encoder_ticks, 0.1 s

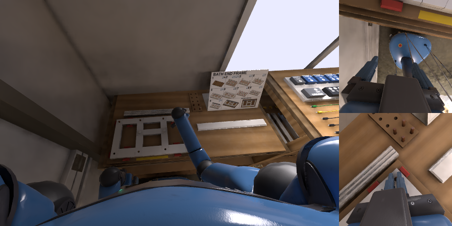R joints -19 10 93 -25 -82 51, 573 -145 866, 45 -29 -85, -54 -84 0, 11. L joints 3 -44 141 0 -97 -3, 174 220 864, 0 0 -100, 0 -100 0, 94. Torso joints 707. Base. Head -4 56. Camera 101 -5 1621, 56 -4 -83, -7 -100 0
1832,2159,3108,1763,1110,2626,11,2078,1546,3655,2049,944,2019,94,707,0,0,2048,2000,2686

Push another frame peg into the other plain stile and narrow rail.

1833,2160,3107,1764,1110,2625,27,2078,1547,3655,2049,944,2020,94,707,0,0,2048,2000,2685
